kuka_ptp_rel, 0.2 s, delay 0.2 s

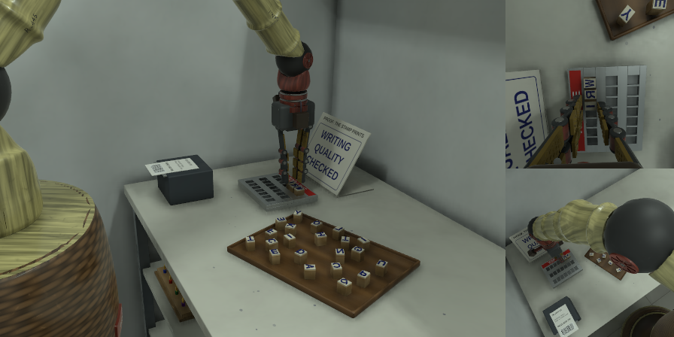R joints -41 42 25 67 0 45 113, 568 459 56, 1 0 -100, -95 -30 -1, 24. Torso joints 255. Base. Camera 330 -682 531, 11 92 -37, 99 -13 0

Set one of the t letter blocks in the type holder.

PTP_REL {A1 1.35, A2 -6.30, A3 2.38, A4 6.53, A5 -0.17, A6 -2.60, A7 -11.67}
GRIP(28.2)
